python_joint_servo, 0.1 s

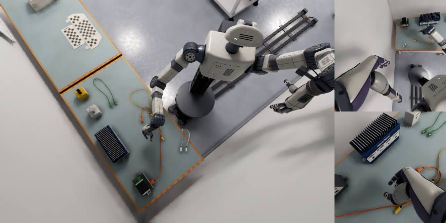R joints 26 32 -10 97 14 -99 129, 612 -396 112, 62 24 -74, -24 -85 -48, 13, tips 15 27 124, 15 66 125, 7 43 74, -10 40 66, -22 39 60. L joints 164 19 -128 53 153 -115 28, 386 154 721, -48 -8 -87, -87 16 46, 96, tips 15 12 123, 21 -106 124, 4 -106 125, -13 -107 122, -28 -104 102. Torso joints 770. Base. Camera 730 -309 1450, -24 1 -97, -17 98 5
right.servo_j([0.461, 0.561, -0.166, 1.694, 0.252, -1.724, 2.259])
right.gripper.move(0.013)
right.move_thumb(0.015, 0.027, 0.124)
right.move_index(0.015, 0.066, 0.125)
right.move_middle(0.007, 0.043, 0.074)
right.move_ring(-0.010, 0.040, 0.066)
right.move_little(-0.022, 0.039, 0.060)
left.servo_j([2.859, 0.323, -2.232, 0.929, 2.679, -2.008, 0.485])
left.gripper.move(0.096)
left.move_thumb(0.015, 0.012, 0.123)
left.move_index(0.021, -0.106, 0.124)
left.move_middle(0.004, -0.106, 0.125)
left.move_ring(-0.013, -0.107, 0.122)
left.move_little(-0.028, -0.104, 0.102)
torso.move(0.770)
base.move(0.000, 0.000, 0.000)

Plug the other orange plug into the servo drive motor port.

right.servo_j([0.332, 0.660, -0.145, 1.808, 0.271, -1.656, 2.160])
right.move_middle(0.007, 0.043, 0.075)
right.move_little(-0.021, 0.039, 0.060)
left.servo_j([2.859, 0.324, -2.232, 0.929, 2.678, -2.009, 0.485])
